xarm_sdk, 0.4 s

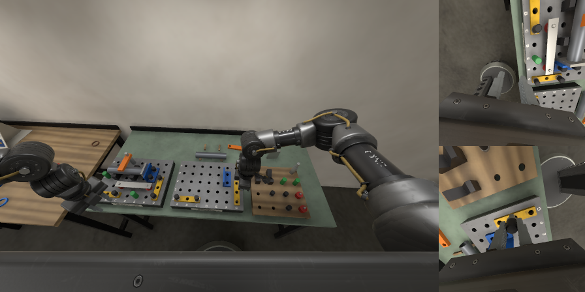R 422 -110 142, 0 0 -100, -98 18 0, 22. L 309 450 226, 0 0 -100, 91 -42 0, 32. Base. Head 0 51. Camera 128 1 811, 63 0 -78, 0 -100 0
right.set_servo_cartesian([421.7, -110.3, 141.6, 179.9, 0.0, -100.1])
right.set_gripper_position(170)
left.set_servo_cartesian([308.7, 450.5, 226.4, 179.9, 0.1, 65.2])
left.set_gripper_position(246)
base.move(0.0, 0.0, 0.0)
head.move(0.1, 51.1)

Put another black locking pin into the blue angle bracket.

right.set_servo_cartesian([420.8, -110.5, 142.5, 180.0, 0.0, -100.1])
right.set_gripper_position(72)
left.set_servo_cartesian([308.3, 449.9, 226.8, 179.9, 0.0, 65.2])
base.move(14.6, 0.9, 7.2)
